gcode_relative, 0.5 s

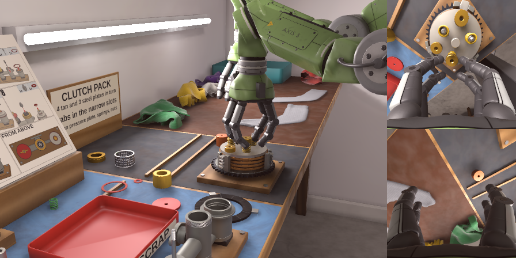R 416 -336 142, 0 0 -100, 63 78 0, 126, tips 18 -74 147, 18 74 146, -18 74 146, -18 -74 147. L 351 -14 105, 0 0 -100, -83 -55 0, 28, tips 18 22 147, 18 -22 147, -18 -19 146, -18 19 146. Base. Camera 247 833 391, 25 -92 -29, -96 -26 -1

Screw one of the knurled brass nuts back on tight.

T2 G91 G1 X-6.7 Y-10.4 Z0.3 A-0.2 B0.0 C39.5 S4.7
T2 M100 (thumb) 0.1 -8.4 -1.6
T2 M100 (index) 0.0 10.7 -2.1
T2 M100 (middle) 0.0 10.2 -2.3
T2 M100 (ring) 0.0 -10.8 -2.6
